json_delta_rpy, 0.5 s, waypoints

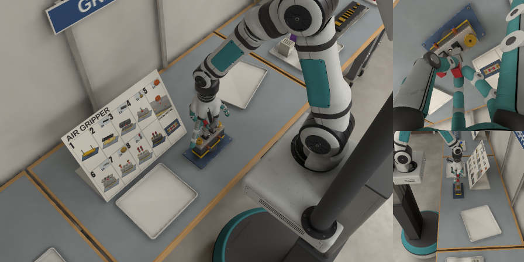R 436 56 177, 0 0 -100, 100 -2 0, 14, tips 0 -14 145, 100 -32 140, 7 10 144, -11 16 147, -89 -29 146. Base. Camera -55 656 1217, 38 -44 -81, -74 -67 1

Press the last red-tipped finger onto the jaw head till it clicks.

{"arm": {"position": {"x": -6.1, "y": 2.3, "z": -2.2}, "rotation": {"roll": -3.0, "pitch": -3.0, "yaw": 14.4}, "grip": 0.00, "thumb": {"thumb_x": -1.0, "thumb_y": 13.0, "thumb_z": -7.0}, "index": {"index_x": 0.1, "index_y": 0.1, "index_z": 0.2}, "middle": {"middle_x": -6.1, "middle_y": -1.7, "middle_z": -2.5}, "ring": {"ring_x": 12.3, "ring_y": -18.0, "ring_z": -12.1}, "little": {"little_x": 0.3, "little_y": 0.1, "little_z": 0.2}}, "base": {"forward": 0.0, "left": -0.2, "turn_left": 0.0}}
